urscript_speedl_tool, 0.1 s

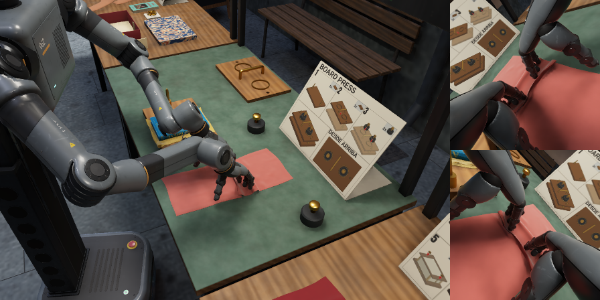R 11 873 832, -10 99 -10, 70 14 70, 96, tips 17 -13 122, 29 106 123, 6 107 125, -18 107 121. L -45 874 945, -14 99 0, -99 -14 -2, 96, tips 17 13 122, 29 -106 123, 6 -110 124, -18 -107 121. Base. Camera 899, 0 65 76, 100 1 0

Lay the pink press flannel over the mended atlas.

speedl(in_tool([-0.005, 0.007, -0.020, 0.00, 0.00, 0.00]), a=5) # right
rq_move(0) # right
set_thumb([0.000, 0.025, 0.005]) # right
set_index([0.000, -0.015, 0.005]) # right
set_middle([0.000, -0.012, -0.002]) # right
set_ring([0.000, -0.021, 0.000]) # right
speedl(in_tool([-0.004, -0.008, -0.015, -0.02, 0.03, 0.05]), a=5) # left
rq_move(0) # left
set_thumb([0.000, -0.025, 0.005]) # left
set_index([-0.005, 0.025, 0.005]) # left
set_middle([0.000, 0.035, 0.006]) # left
set_ring([0.001, 0.026, 0.000]) # left
set_base([0.000, 0.000, 0.00])
